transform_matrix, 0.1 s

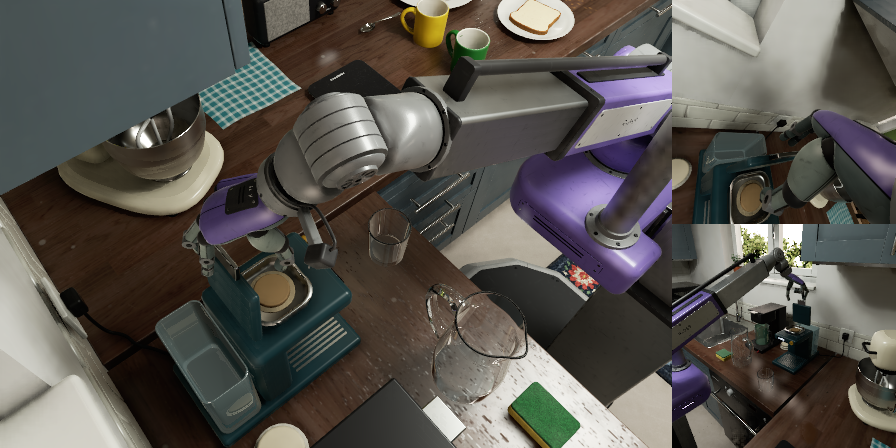R 164 742 383, 3 -2 -100, 65 76 0, 70, tips 15 5 123, 24 89 123, 6 90 122, -9 32 78, -18 32 70. Camera -155 865 952, 43 -35 -83, -63 -77 0
matrix: -0.762 0.647 0.028 0.164 0.646 0.763 -0.025 0.742 -0.038 -0.001 -0.999 0.383; gripper: 0.070; thumb: 0.015 0.005 0.123; index: 0.024 0.089 0.123; middle: 0.006 0.090 0.122; ring: -0.009 0.032 0.078; little: -0.018 0.032 0.070

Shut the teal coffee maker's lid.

matrix: -0.762 0.647 0.028 0.164 0.646 0.763 -0.023 0.742 -0.036 0.001 -0.999 0.372; little: -0.018 0.032 0.071
